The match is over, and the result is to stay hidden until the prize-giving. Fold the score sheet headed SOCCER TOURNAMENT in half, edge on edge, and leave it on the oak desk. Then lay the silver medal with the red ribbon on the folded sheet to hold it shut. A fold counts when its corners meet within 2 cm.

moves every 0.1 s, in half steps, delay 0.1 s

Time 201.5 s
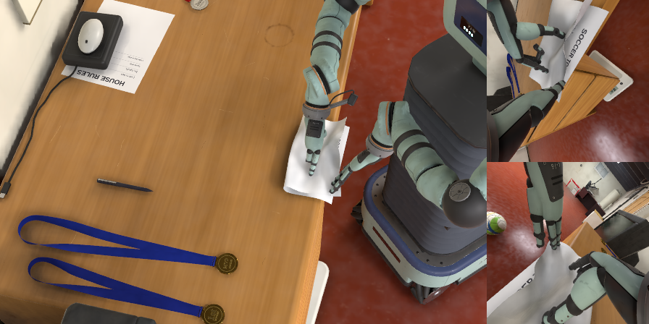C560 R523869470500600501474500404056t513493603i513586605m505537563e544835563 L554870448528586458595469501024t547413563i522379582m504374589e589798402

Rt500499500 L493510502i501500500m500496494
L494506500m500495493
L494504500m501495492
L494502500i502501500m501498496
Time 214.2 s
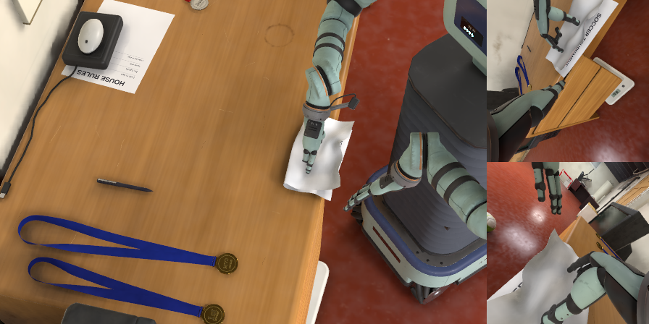C560 R522869470500600500464500407053t513492604i513579606m505537563e546836562 L562861429519592466596476490025t547413563i523380581m504371585e610790380

Ri500498501
Ri500499500
hold
hold
Ri500501500
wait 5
Ri500501499 L507494532e476502516
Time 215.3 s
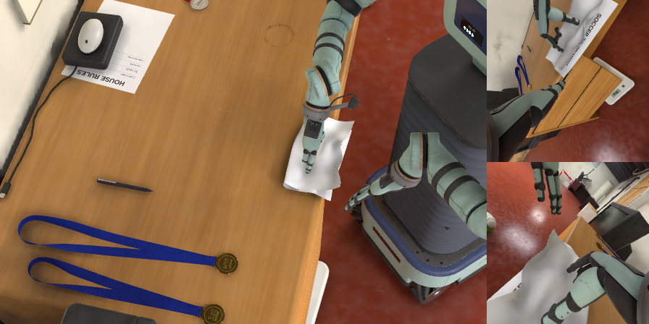C560 R522869469500600500464500407054t512491604i513578606m505537563e546836562 L562861429519592466596476490025t547413563i523380581m504371585e610790380

L513492566500500497500
Ri500502499 L514492583498500496500
Ri500501500 L515492591
L517490595497502497500
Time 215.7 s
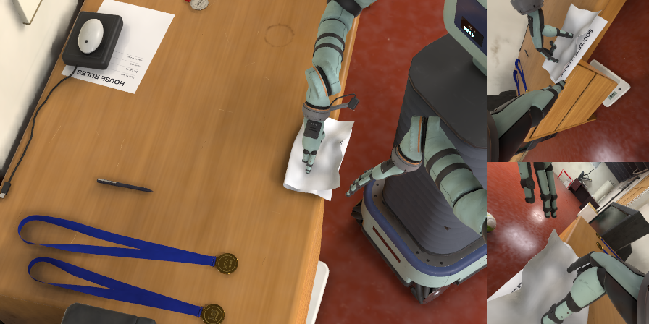C560 R522869469500600500464500407054t512491604i513579606m505537563e546836562 L564860441521591465596474490025t547413563i523380581m504371585e601792386

Ri500499500 L517490595
Rt501501500i500499500 L515492594500502497500
Ri500498500 L511492593500502497500
L499496585500500497500
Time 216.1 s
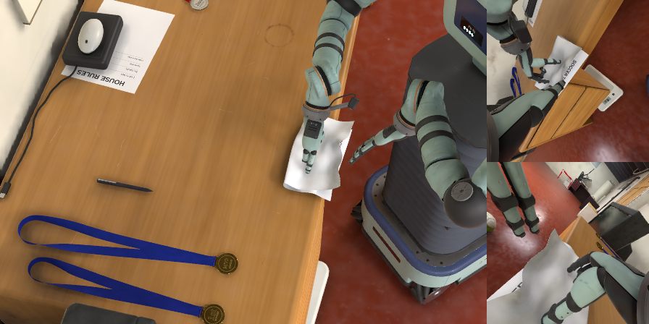C560 R522869469500600500464500407054t513492604i513579606m505537563e546836562 L567858464522590463595472489025t547413563i523380581m504371585e584795407

Ri500497501 L489500575
L485502561
Rt499500500i499496501 L484506547
L491516526
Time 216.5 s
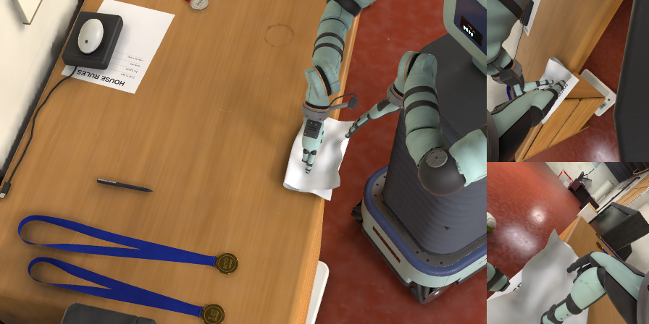C560 R522869470500600500464500407053t513492604i513578606m505537563e546836562 L565859478524590463595471490025t547413563i523380581m504371585e579796419

L501524508
L507524501
L513520500
Ri501498500 L513520500
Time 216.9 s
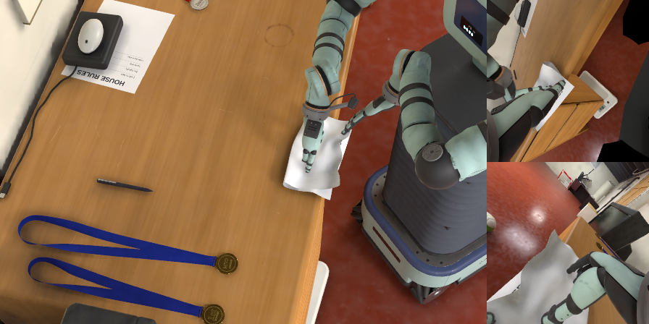C560 R522869469500600500464500407052t513492604i512576607m505537563e546836562 L565864482524590463595471489025t547413563i523380581m504371585e580801423

Ri501499500 L510520501
L503526500
L496532502
L492530504
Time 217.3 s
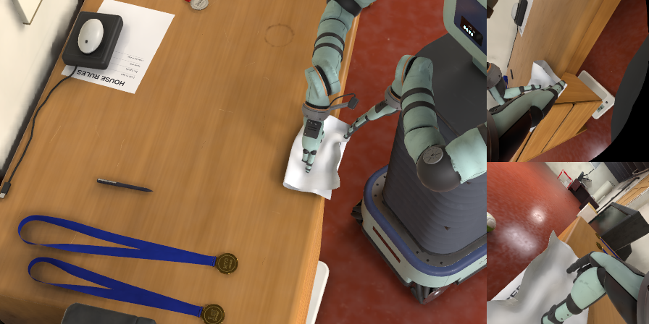C560 R522869470500600500464500407053t513492604i513577606m505537563e546836562 L565870482524590463595471489025t547413563i523380581m503371585e581805424

L487522503
L486514501m500501501
L486508501
L487504503
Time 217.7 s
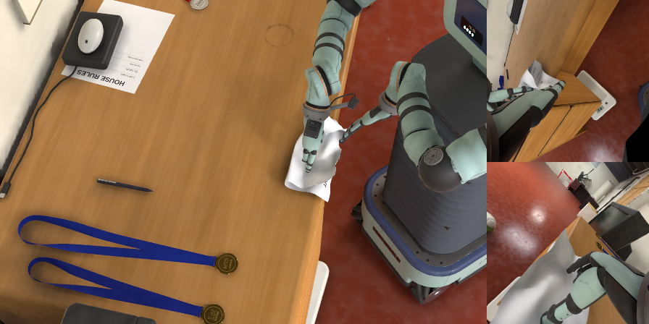C560 R522869470500600500464500407053t514491604i513576606m505537563e546836562 L563875483523590463595471489024t547413563i523380582m503371586e582807425

L490502502i499499499
hold
Rt497501500i501500500 Lm501498498
Rt496502500
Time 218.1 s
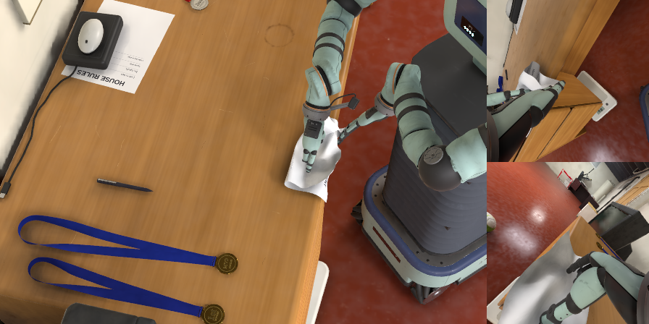C560 R522869469500600501463501407053t514491603i514576606m505537563e546836562 L561876483523590463595471489024t547413563i522380582m503372587e582807426

Li499498498m501498497
Rt496503500i499500500 Lm501498497
Rt496503500
Rt496504500 Lm501497497
Rt497504500
Rt498504500
Lm501498497
hold
L500496500
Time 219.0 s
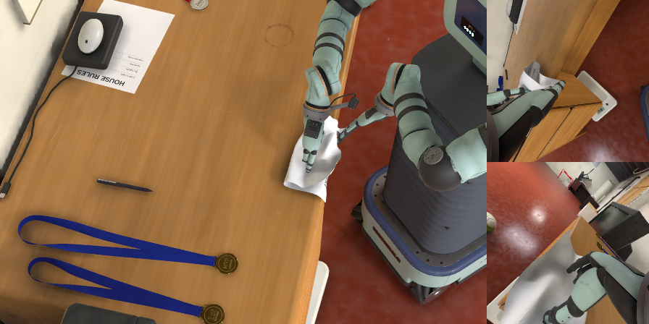C560 R522869470500600501464501407049t512495603i513577606m505537563e546836562 L561876483524590464595471489025t547413563i522379581m503372586e582808426

Rt499502500 Li501500499
hold
Rt500501500
Rt500501500
Lm502497498
Rt500501500
hold
Rt501501500 Li499499499
Rt502501500
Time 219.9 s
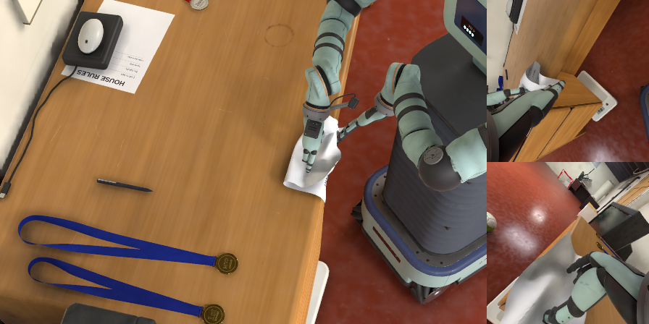C560 R522869470500600501464501407049t513495603i513577606m505537563e546836562 L561876483524590464595471490025t547413563i523379581m504370585e582807426

Rt503501500
Rt503501500
Rt503501500 Lm501499499
Li499500500
hold
Li500500501m501500499
hold
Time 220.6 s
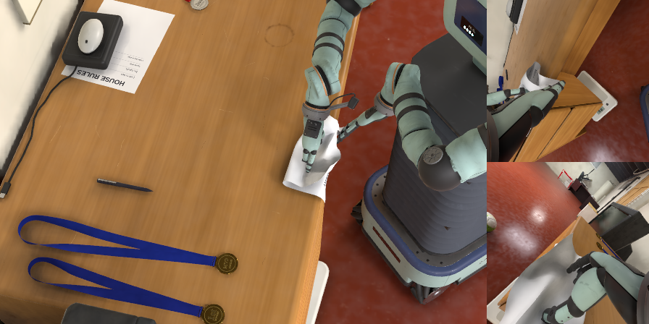C560 R522869470500600500464501407049t515495603i513577606m505537563e546836562 L561876483523590463595471489025t547413563i522379581m504371585e582807426

hold
Li501500499m500499499
hold
hold
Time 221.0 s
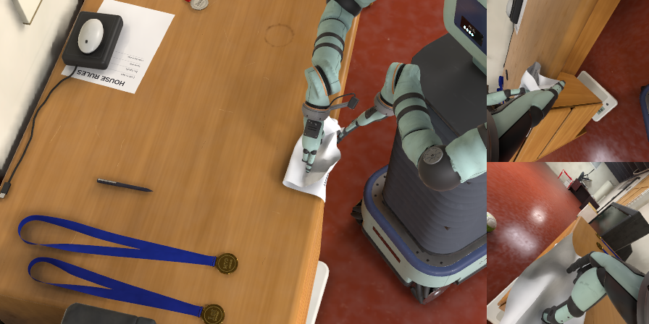C560 R522869470500600500464501407049t515495603i513577606m505537563e546836562 L561876483523590463595471489025t547413563i522380582m504371585e582807426

Rt502500500 Li500499499m500499499
Li500498498
Li500499498
Li500498498m500500499
Li500499499
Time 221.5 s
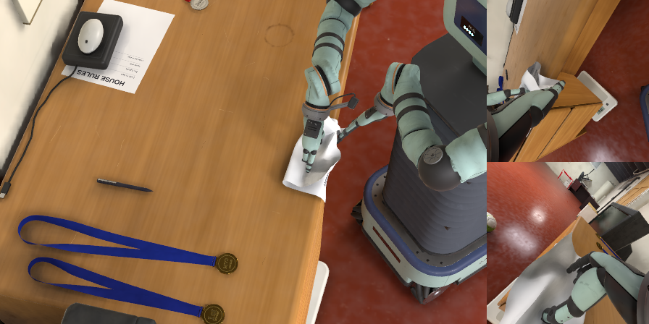C560 R522869470500600500464500407049t515495603i513577606m505537563e546836562 L561876483523590463595471489025t547413563i522380582m504371585e582807426

Li500500499m499500499
hold
Rt502501500 Lm499499500
Li500499499
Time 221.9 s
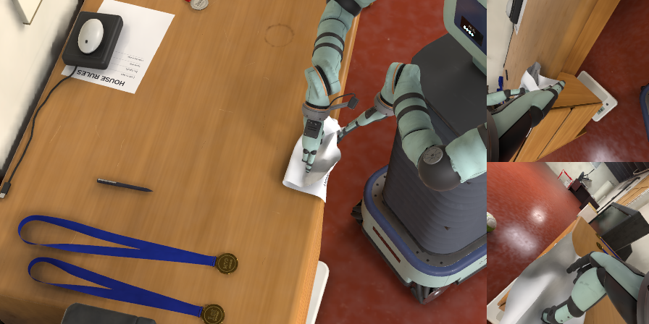C560 R522869470500600500464500407049t515495603i513577606m505537563e546836562 L561876483523590463595471489024t547413563i523380582m503371585e582807426

L503498500
Rt502500500 L508498499497500500500
L517496496496500502500
L527492489m501500500
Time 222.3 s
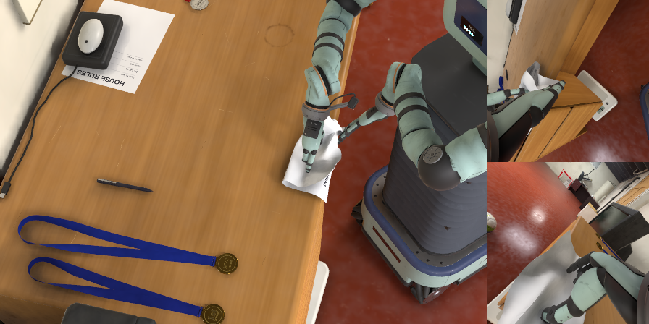C560 R522869470500600500464501407049t516495603i513577606m505537563e546836562 L562876483523590462595471490025t547413563i523379581m503371585e582807426

L538484482
L544472472
Rt501500501 L546462458
Rt498497501 L543452439502502504500
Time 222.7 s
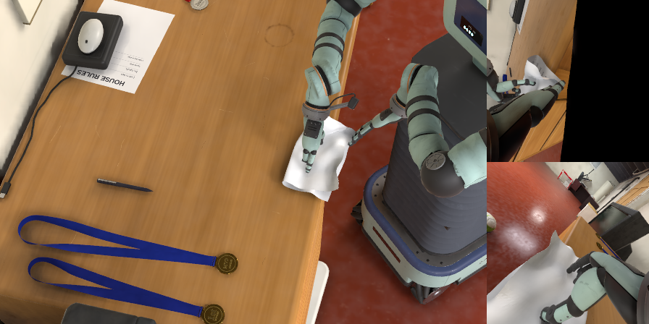C560 R522869470500600500464500407049t517495603i513577606m505537563e546836562 L571871477522590462595472489025t547413563i523379581m504371586e583804418

Rt497497501 L536448423505504509500
Rt496497500 L521456410510506513500
Rt496499500 L504468405510506516500
L493478408510506516500
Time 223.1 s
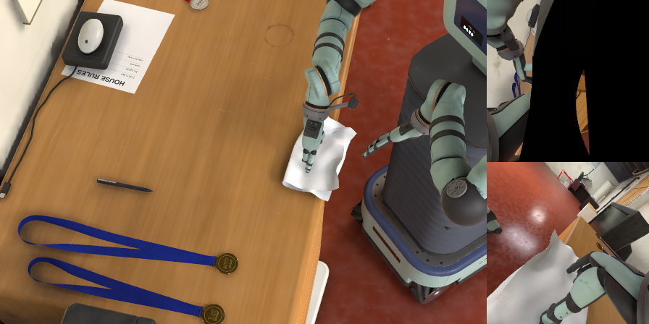C560 R522869470500600500464500407052t514492604i513577606m505537563e546836562 L575862461513594467597481484025t547413563i523379581m504371585e589798402

L489486423507504514500
L492492457504502508500
hold
Ri501500500
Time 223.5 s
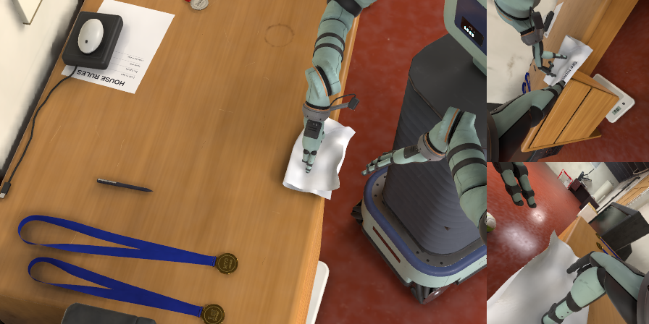C560 R522869469500600500464500407052t512492604i513577606m505537563e546836562 L573860448504596472598490481025t547413563i523379581m504371585e602791386

hold
hold
Rt499499499
hold
hold
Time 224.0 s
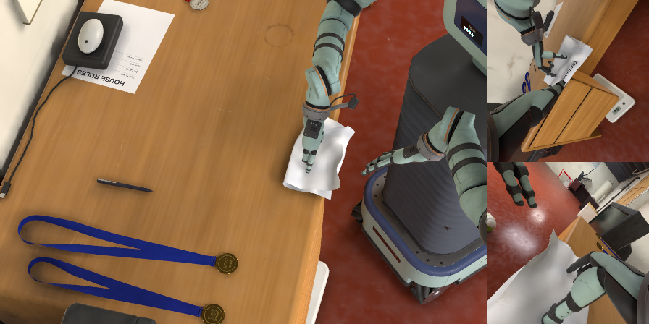C560 R522869469500600500464500407053t512492604i513577606m505537563e546836562 L573860448504596471598490481025t547413563i523379581m504371585e602791386

Rt501500500
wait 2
Ri500499501
hold
Ri500499500
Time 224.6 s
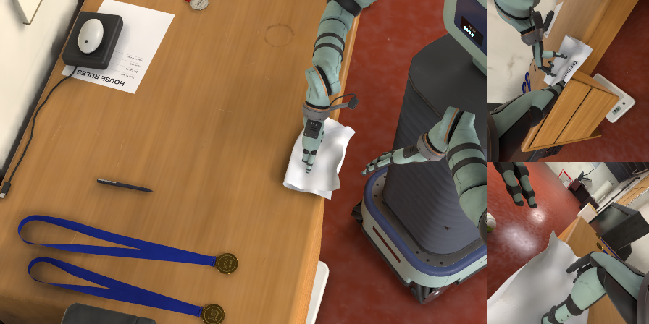C560 R522869469500600500464500407053t512491603i513577607m505537563e546836562 L573860448504596471598490481025t547413563i523379581m504371585e602791386

hold
Ri500501500
Ri500501500
L503496500
Ri500502499
hold
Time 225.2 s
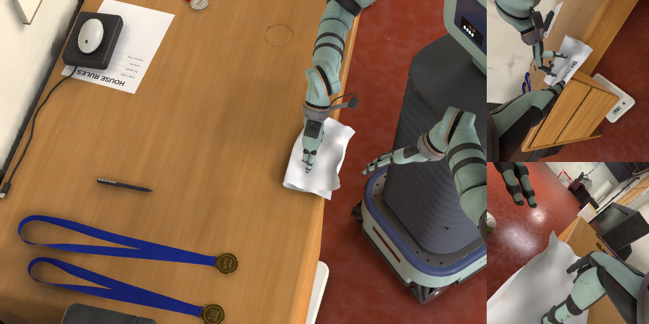C560 R522869469500600500464500407053t512491603i513577607m505537563e546836562 L573860448504596471598490481025t547413563i523379581m504371585e602791385

Ri500502499
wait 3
Ri501500501
Ri501499501
Rt501501500
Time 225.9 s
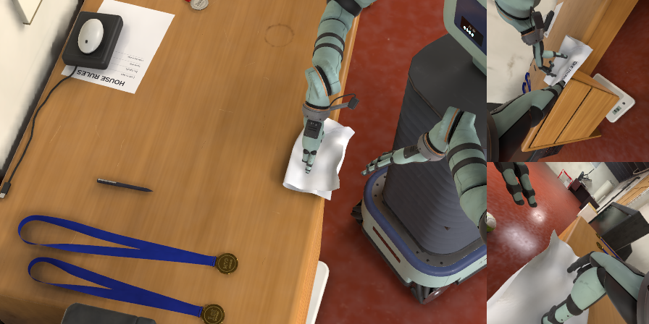C560 R522869470500600500464500407054t512491603i513578606m505537563e546836562 L573860448504596471598490481025t547413563i523379581m504371585e602791385

Ri500499500
Rt500500501
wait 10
Ri500499500
hold
hold
L491502524500494500500
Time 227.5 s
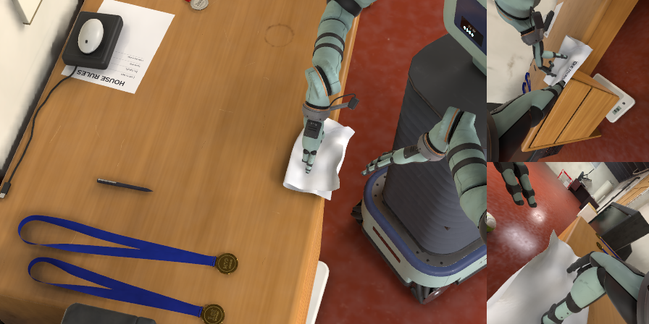C560 R522869469500600500464500407053t513492604i513578606m505537563e546836562 L573860448504596471598490481025t547413563i523379581m504371585e602791385

Rt500500499 L479506550502490501500
Ri500498500 L473508566503486503500e454534558
L471508569504484501500e454534564
Rt500500501 L471508562504488501500e464530558
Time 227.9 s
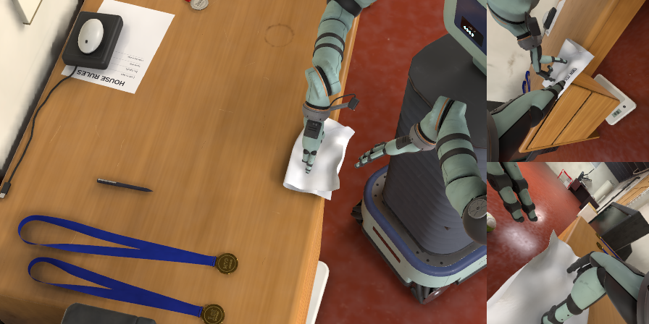C560 R522869469500600500464500407052t513492603i513577606m505537563e546836562 L568862459506596473599491490025t547413563i523379581m504371585e593799398

Ri500498501 L472510552503490503500
L470512532
L472516515502498501500
L484522507
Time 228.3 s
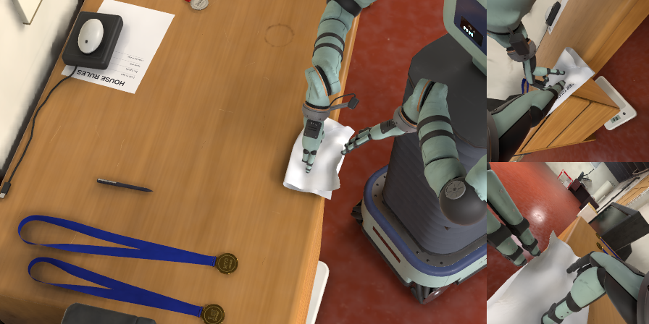C560 R522869470500600500464500407052t513492604i513577607m505537563e546836562 L561865468507597475600491496025t547413563i523379581m504371585e589803406

L496526502
L507520498
Ri501500500 L510514498
L507512498
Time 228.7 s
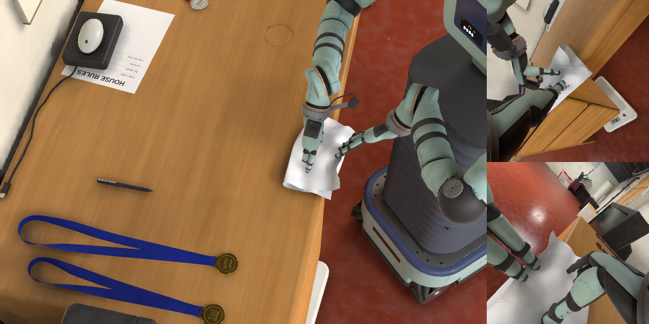C560 R522869469500600500464500407052t513492604i513577607m505537563e546836562 L560870469507597475600491496025t547413563i523379581m504371585e589805407

Ri501501500 L504512498
Ri500501500 L500516500
L499522502
Ri500502499 L496520502
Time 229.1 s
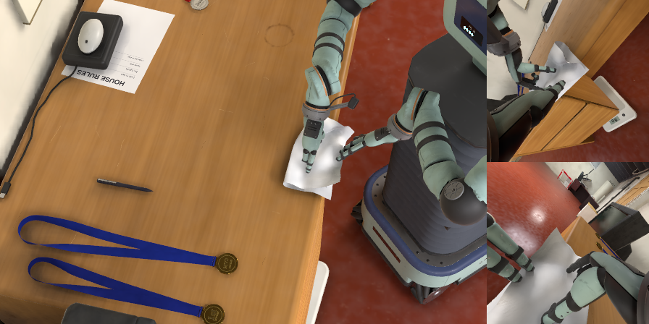C560 R522869470500600500464500407052t513492604i513577607m505537563e546836562 L560875469507597475600492496025t547413563i523379581m504370585e591808408

Rt500499500 L493514502m500502502e495500509
Ri500503499 L492510501
L492506501
Rt499500500i498503500 L492506501m502503503
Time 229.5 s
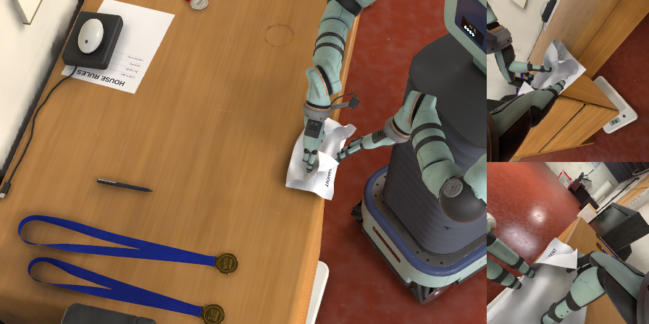C560 R522869470500600500464500407053t513491604i514577606m505537563e546836562 L559877469506597475600493496026t547413563i522379581m502370584e590809409

Ri498502500 Lm503503503
R497502500 L496502499m503503503
Rt499501500i498502499 Lm504503503
Lm504503503
